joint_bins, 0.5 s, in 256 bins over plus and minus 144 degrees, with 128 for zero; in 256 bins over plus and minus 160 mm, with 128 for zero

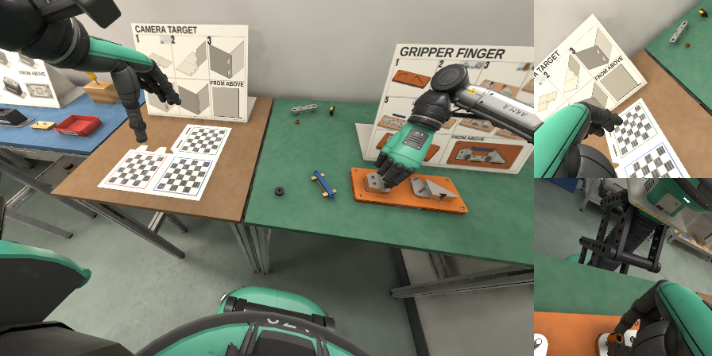R joints 84 49 -78 82 -65 107 67, 450 -237 54, -2 0 -100, -87 49 2, 1, tips 16 35 124, 16 58 125, 6 44 67, -10 42 59, -22 41 53. L joints 42 61 1 138 68 -110 43, 396 270 232, 0 0 -100, -100 0 0, 96, tips 15 12 123, 21 -106 124, 4 -106 125, -13 -107 122, -28 -104 102. Torso joints 231. Base. Camera 139 14 423, 59 12 -80, 17 -99 -2

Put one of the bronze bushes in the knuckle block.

127 128 128 128 127 127 127 0 128 125 129 128 131 129 128 128 128 128 128 128 128 128 128 128 128 128 128 128 128 128 255 128 128 128 128 128 128 128 128 128 128 128 128 128 128 128 128 128 128 128
